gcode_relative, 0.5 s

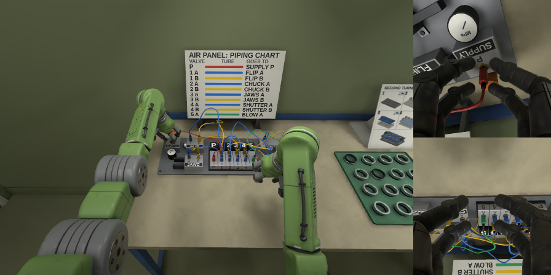R 496 -203 169, 34 0 -94, 0 100 0, 30, tips 18 -23 147, 18 23 147, -18 23 147, -18 -23 147. L 751 164 90, 25 -12 -96, 42 91 0, 15, tips 18 16 146, 18 -16 147, -18 -16 146, -18 16 147. Base. Head 0 46. Camera 115 0 741, 70 0 -72, 0 -100 0

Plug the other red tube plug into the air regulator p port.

T1 G91 G1 X0.0 Y0.0 Z0.0 A0.0 B0.0 C0.0 S29.8
T2 G91 G1 X0.6 Y2.0 Z0.0 A0.0 B0.0 C0.0 S15.4
